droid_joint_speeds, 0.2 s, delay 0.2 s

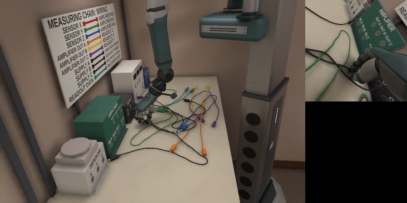R joints -59 79 106 -44 -16, 296 398 16, 17 -5 -99, 32 95 1, 8, tips 15 34 124, 24 55 126, 6 59 125. Torso joints 848. Base. Camera -381 1036 567, 62 -65 -44, -75 -66 -9

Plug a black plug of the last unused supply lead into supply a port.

[0.00, 0.00, 0.00, 0.00, 0.00, 1.00, 0.000, 0.000, 0.000, 0.000, 0.000, 0.000, 0.000, 0.000, 0.000, 0.000, 0.000, 0.000, 0.00]
